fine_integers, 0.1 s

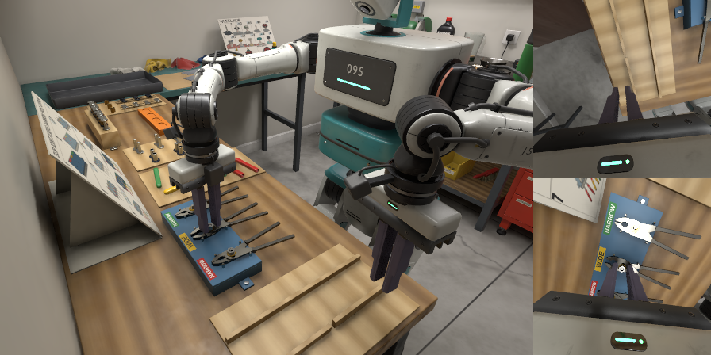R 538 -18 57, 0 0 -100, -99 -16 0, 21. L 402 328 113, 0 0 -100, -13 -99 0, 15. Base. Camera 763 508 521, -50 -69 -53, -81 58 1
53802,-1827,5663,-23879,20409,14,2118,40175,32758,11328,-31340,2089,50,1521,0,0,0

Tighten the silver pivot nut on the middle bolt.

53811,-1828,5748,-26950,16142,17,2118,40150,32737,11329,-31342,2093,40,1521,-1,5,4
